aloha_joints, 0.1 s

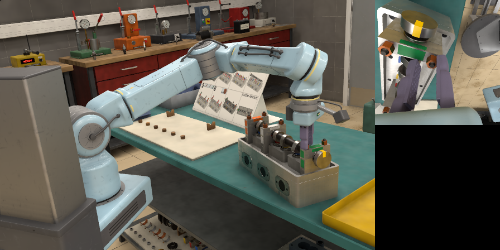R joints 31 73 -91 92 38 109 126, 227 -524 166, 0 0 -100, -97 24 0, 23. Torso joints 500. Base. Camera -688 -627 535, 87 39 -32, 38 -92 -9
[0.540, 1.281, -1.580, 1.608, 0.667, 1.908, 2.195, 0.32, 0.500, 0.000, 0.000, 0.000]

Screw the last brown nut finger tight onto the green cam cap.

[0.543, 1.273, -1.575, 1.612, 0.664, 1.899, 2.173, 0.32, 0.500, 0.000, 0.000, 0.000]
